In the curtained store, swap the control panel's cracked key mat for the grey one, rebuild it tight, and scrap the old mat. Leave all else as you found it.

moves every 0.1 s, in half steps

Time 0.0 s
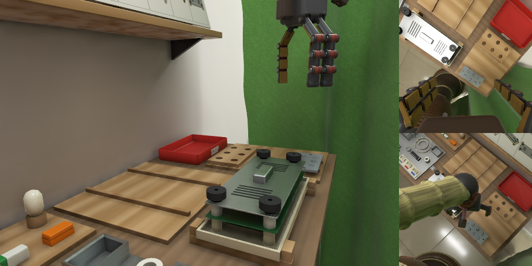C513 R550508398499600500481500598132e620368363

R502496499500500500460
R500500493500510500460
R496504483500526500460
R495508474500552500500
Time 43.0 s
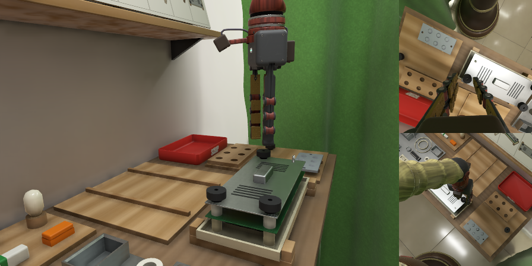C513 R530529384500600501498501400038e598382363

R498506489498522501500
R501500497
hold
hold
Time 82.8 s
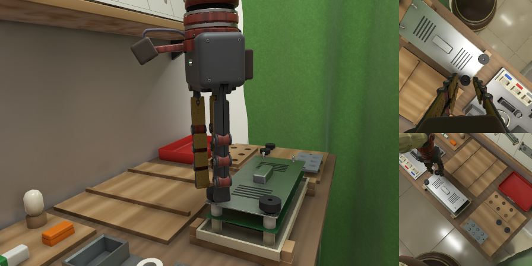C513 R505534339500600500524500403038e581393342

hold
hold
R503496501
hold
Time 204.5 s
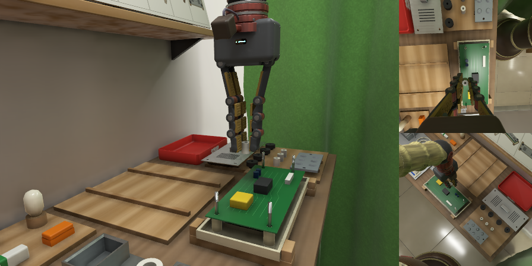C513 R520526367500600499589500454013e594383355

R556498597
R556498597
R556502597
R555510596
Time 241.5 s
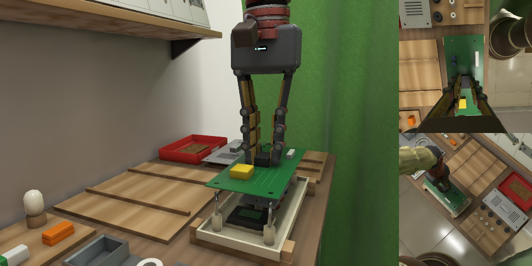C513 R524530357500600500589500454021e595383350

hold
hold
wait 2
R500498500
R500502500
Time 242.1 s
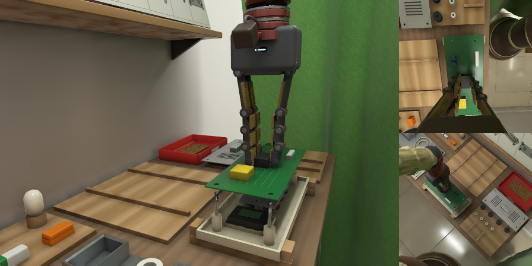C513 R524530357500600500589500454021e595383350

R501506502
R503508501
R503506501
R502502499
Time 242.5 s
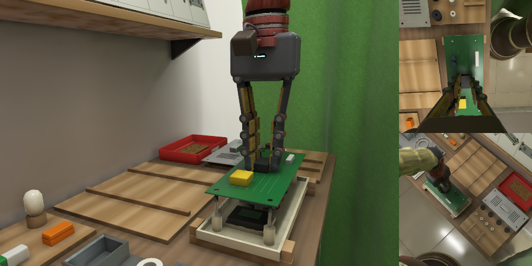C513 R524532358500600500589500454021e594384351

R502500499
R502502499
R503504501
R503506501
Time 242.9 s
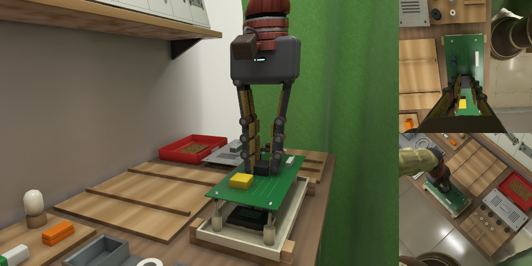C513 R524533358500600500589500454021e593385351

R503506501
R502508499
R502508499
R504508500
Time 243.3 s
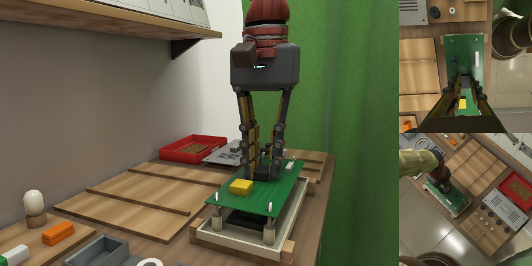C513 R524536358500600500589500454021e592386351

R503506501
R503506501
R502506499
R502508499
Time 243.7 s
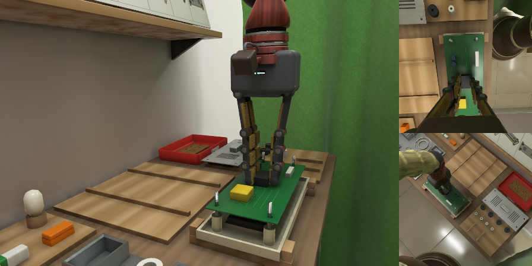C513 R524538357500600500589500454021e590387351

R502506499
R503506501
R503506501
R503508501
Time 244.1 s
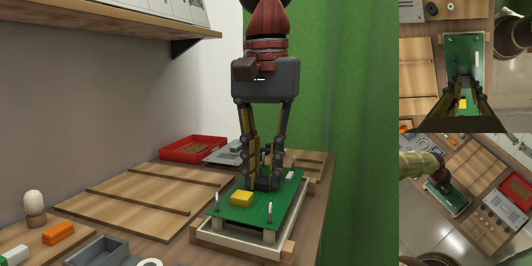C513 R524540358500600500589500454021e589388351

hold
hold
hold
R502498499500500500515
R502498499500500500513
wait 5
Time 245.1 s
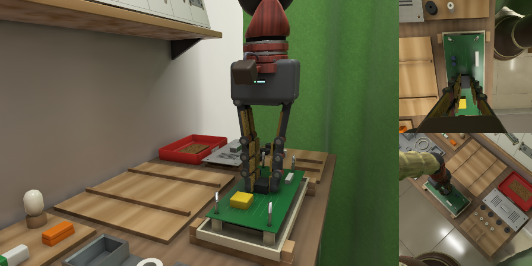C513 R524541357499600500589500454022e589389351

hold
hold
hold
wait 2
R503484501
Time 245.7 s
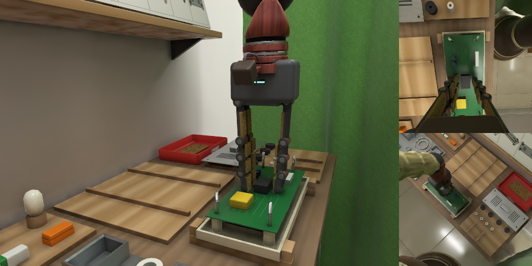C513 R524541357500600500589500454034e589389351

R503468501
R504446507
R509436518
R516440547
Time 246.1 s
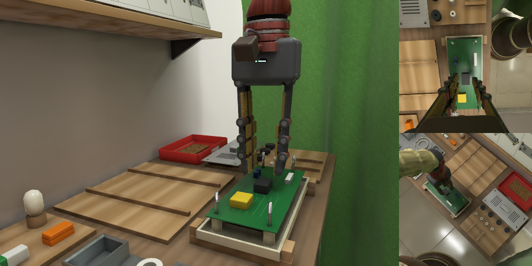C513 R525532359499600500589501454034e594384351

R527458575
R534478597
R536490603
R535496606
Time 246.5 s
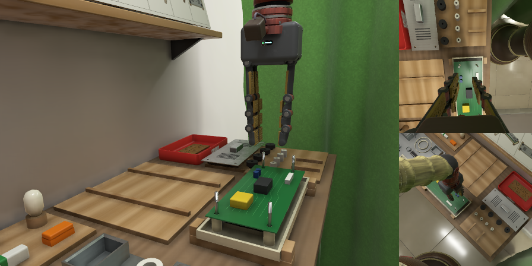C513 R531527377499600499589500454034e600380359

R537502605
R534518597
R531536585502502499500
R524556559
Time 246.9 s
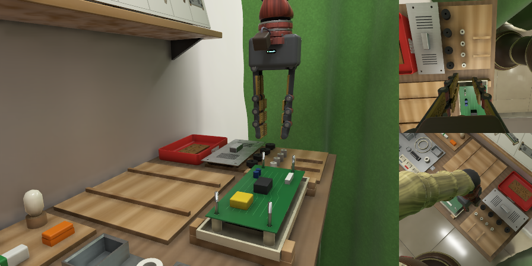C513 R537530397499600499589500454034e601382369

R516564535
R509554513
R502532503
R503512498
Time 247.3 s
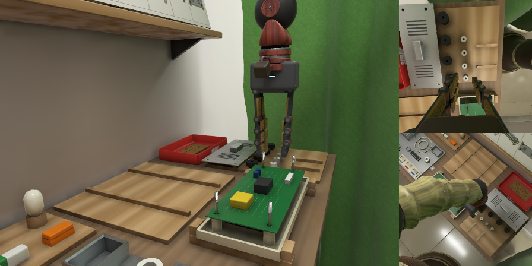C513 R539541402500600499588500453034e596388374

R503502498
hold
hold
R503512498500500500493
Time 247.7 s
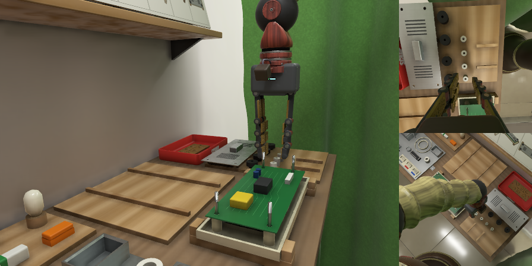C513 R539542402500600500588500453034e596389374

R502524496
R504530495
R501524497
R502514499
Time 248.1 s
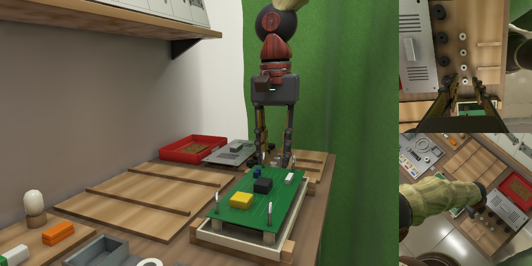C513 R539548402500600500588500453034e593392376

hold
hold
hold
hold
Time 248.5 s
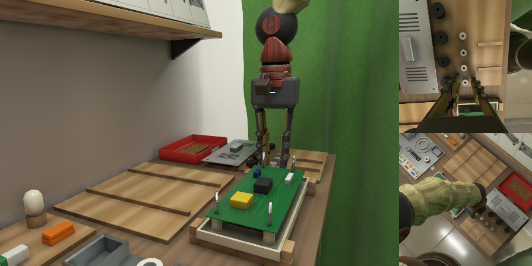C513 R539549402500600500588500453027e593393376

hold
R502496499500500500481
hold
hold
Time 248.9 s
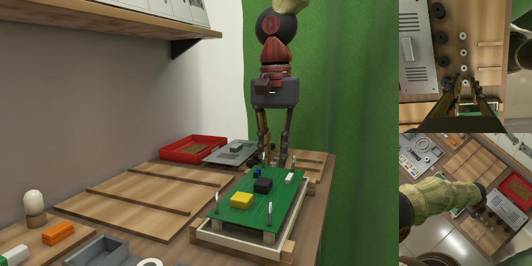C513 R539549402500600500588500453017e593393376

hold
hold
hold
R503488498501500502495
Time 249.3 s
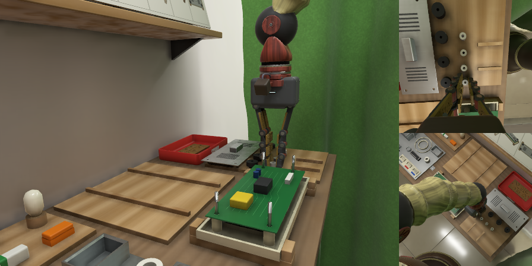C513 R539548402500600500588500453012e593393376

R503474498501500502504
R500448496
R496418491
R487406473
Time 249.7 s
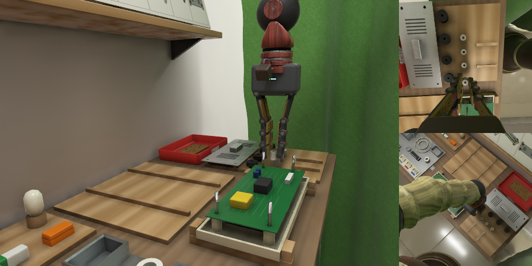C513 R539539401499600500588501453012e597387373

R475414450
R462440422
R448468405
R444490396
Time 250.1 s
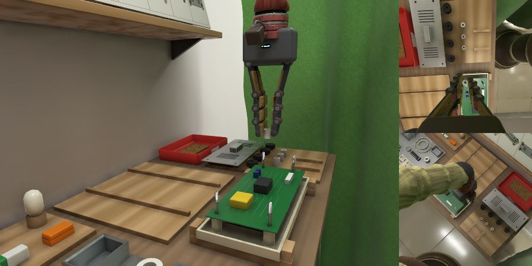C513 R532526387500600501588501453012e600381363

R443498394
R443496394
R445496393498498501500
R445496393
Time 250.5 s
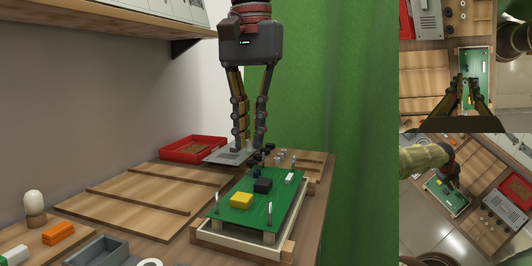C513 R519526366500600501589500454012e593383354

R445498393
R446500399
R451506410
R463510431
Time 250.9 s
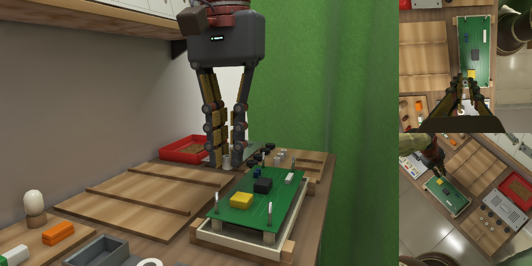C513 R508527345500600501589500454012e587387344

R477514458
R492512481
hold
hold
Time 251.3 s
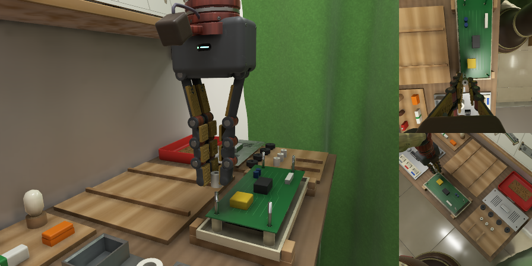C513 R505530339500600500589500454012e584390342

hold
R500498500
hold
hold
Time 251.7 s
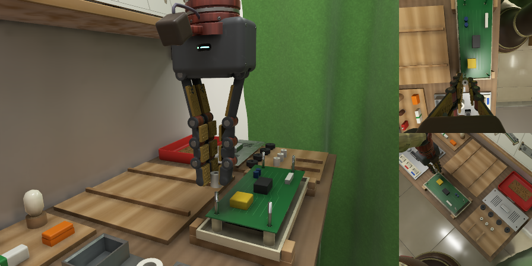C513 R505530339500600500589500454012e584390342

R500498500
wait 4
R504500502
R504504502
R504508502
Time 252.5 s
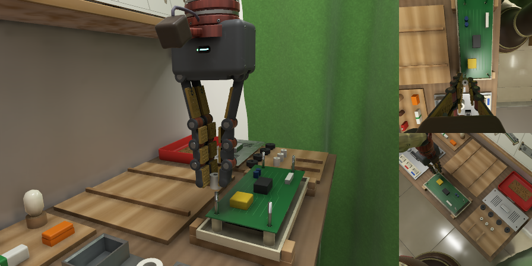C513 R505530339500600500589500454012e583391342

R501508502
R501504502
R503502501
R503502501
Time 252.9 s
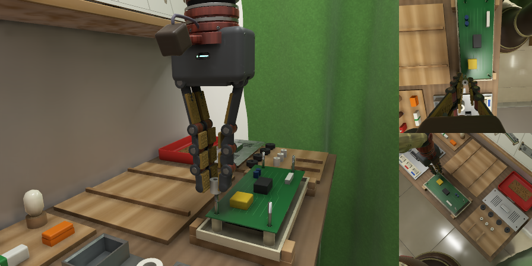C513 R505532339500600500589500454012e582391342

R503506501
R500508500
R503508501
R503508501
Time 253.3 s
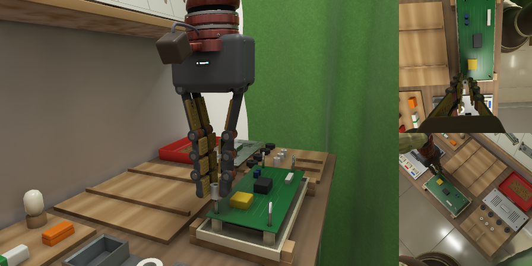C513 R505534339500600500589500454012e582392342

R503508501
R503510501
R503510501
R503508501
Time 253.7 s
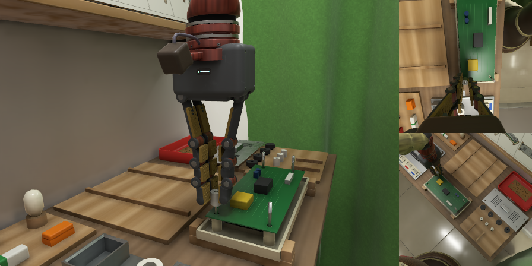C513 R505537339500600500589500454012e580394342

R503508501
R501508502
R501508502
R500508500
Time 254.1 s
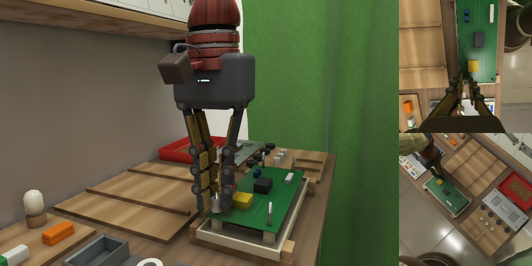C513 R505539339500600500589500454012e579395342

R502506499
hold
hold
R503500501500500500515
hold
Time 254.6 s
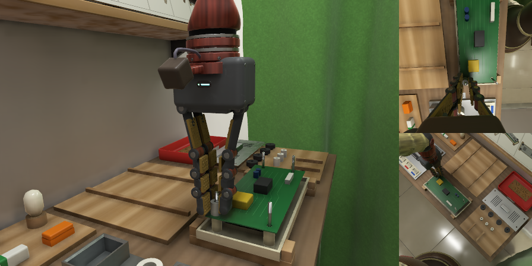C513 R505540339500600500589500454012e579396342

hold
hold
hold
hold
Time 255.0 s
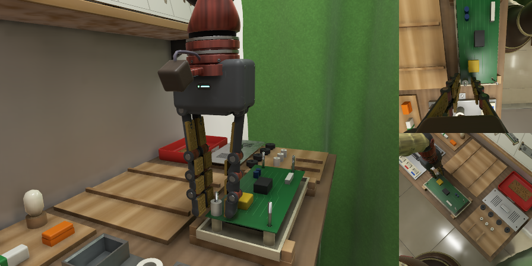C513 R505540339500600500589500454027e579396342

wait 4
R503496501
hold
hold
R503482501
R501468502
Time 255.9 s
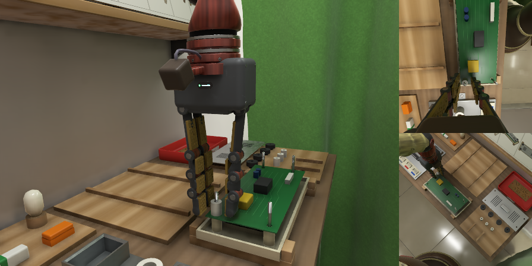C513 R505540339500600500589500454027e579395342

R502448503
R508440509
R521444532
R534458559
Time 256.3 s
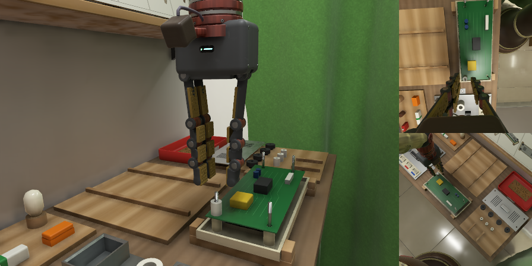C513 R506529342499600500589501454027e585389343

R547478584
R552490595
R555498600
R555496600
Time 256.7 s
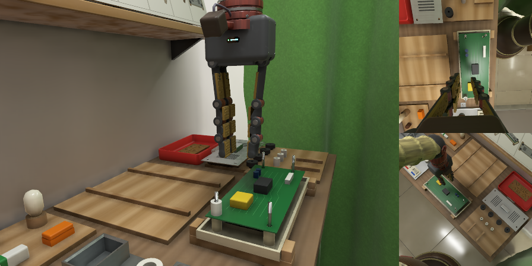C513 R516527360499600500589501454027e592384352

R556496602
R558496601
R557498599
R557498599
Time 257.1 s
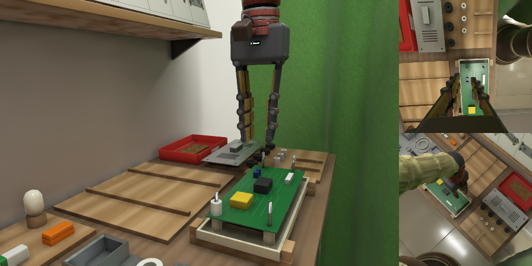C513 R528526381499600499589501454027e598381361

R557498599
R554500598502502499500
R553516592
R548534581502500499500
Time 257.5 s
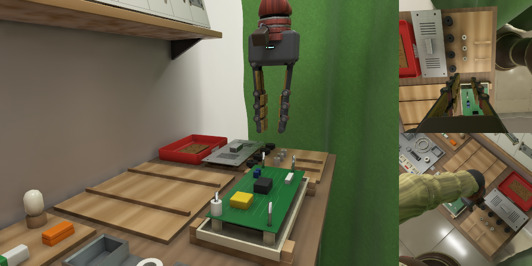C513 R537527399499600499588500453027e603381371

R534554559
R520564535
R510556512
R504534502
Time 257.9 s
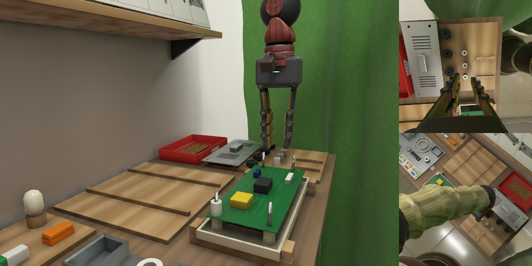C513 R543540410500600499589500454027e599388378

R502514499
hold
hold
hold
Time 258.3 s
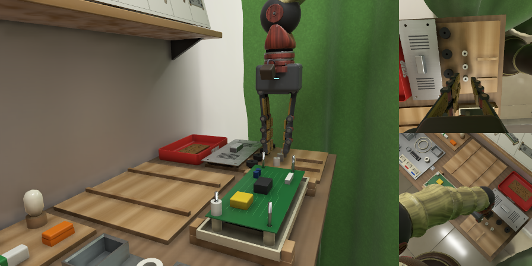C513 R543542410500600500589500454027e598389379

hold
hold
R502496496
hold
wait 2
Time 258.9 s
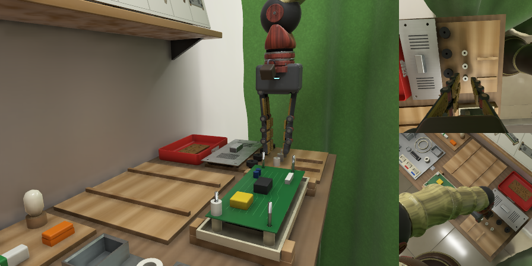C513 R543542410500600500589500454027e598389378

R503510498
R503524498
R505530497
R502524499
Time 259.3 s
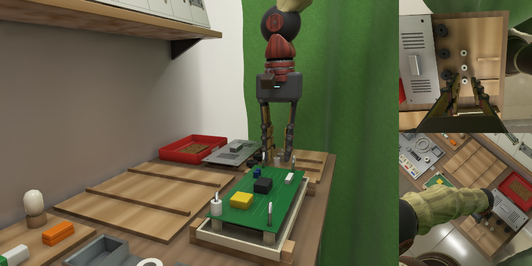C513 R544547410500600500589500454027e596392380

R502512499
hold
hold
hold
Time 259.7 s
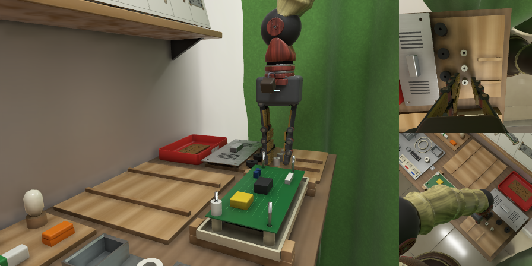C513 R544548410500600500589500454027e595393380

R502498499500500500481
hold
hold
hold
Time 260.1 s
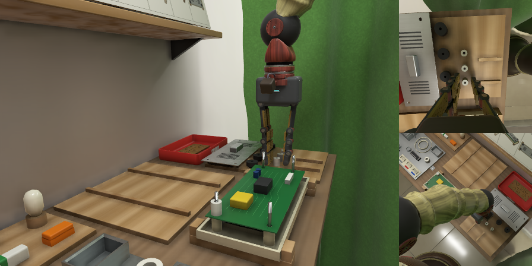C513 R543549410500600500589500454027e595393380

hold
hold
hold
hold
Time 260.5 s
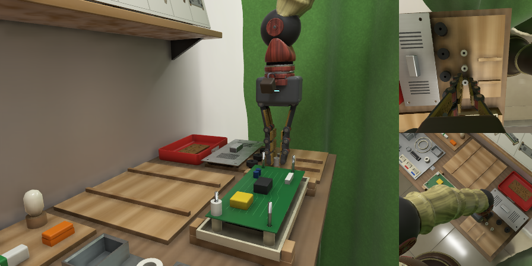C513 R543549410500600500589500454013e595393380

hold
R502496499500500500495
R502494499500500500504
R502482499
R502464496
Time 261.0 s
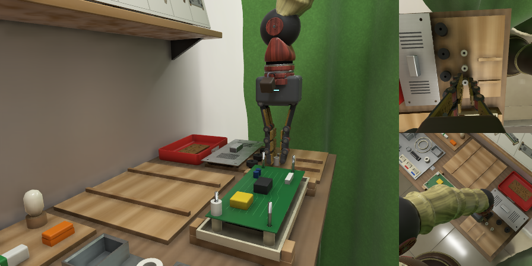C513 R543548410500600500589500454012e595392380

R500432493
R496410483
R490408459
R484426432
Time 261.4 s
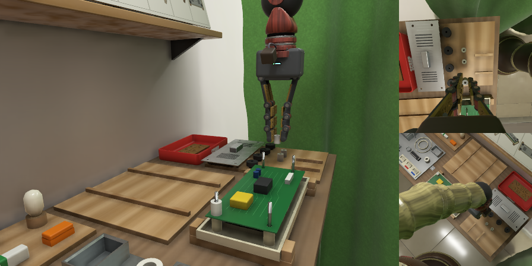C513 R543534408499600500589501454012e602383374

R475454406
R471478393
R471494385
R471498385
